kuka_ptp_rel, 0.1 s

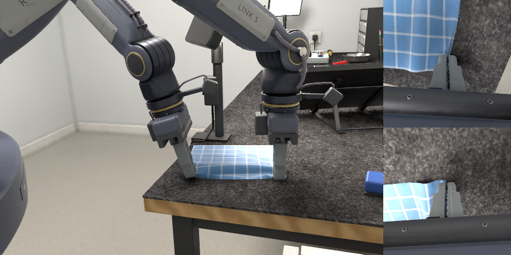R joints -2 57 -12 65 -12 57 36, 607 -249 14, 0 0 -100, -56 -83 0, 2. L joints -41 63 0 85 -31 33 30, 466 -154 16, 22 -15 -96, -56 -83 0, 2. Torso joints 430. Camera 202 -730 297, 41 86 -30, 90 -44 -5

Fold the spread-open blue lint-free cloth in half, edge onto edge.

R: PTP_REL {A1 -0.05, A2 -0.80, A3 -0.04, A4 0.45, A5 -0.02, A6 0.30, A7 -0.15}
R: GRIP(0.7)
L: PTP_REL {A1 -0.34, A2 -0.56, A3 0.19, A4 -0.05, A5 0.22, A6 0.71, A7 0.04}
L: GRIP(1.7)
